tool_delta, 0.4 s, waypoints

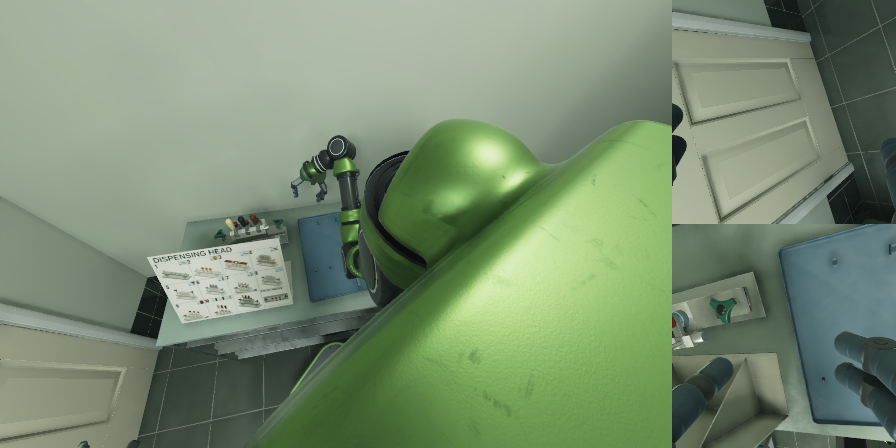R -108 641 582, -26 96 -3, 96 26 9, 68, tips 0 -43 146, 12 42 147, -12 42 147. L -571 809 -163, -65 71 28, 65 71 -27, 126, tips 0 75 145, 12 -74 147, -12 -74 147. Base. Head -52 55. Camera 919, 0 82 57, 100 0 0

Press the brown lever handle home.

R501502498500500500558t500470500i500532500m500532500 L500500500 E500500
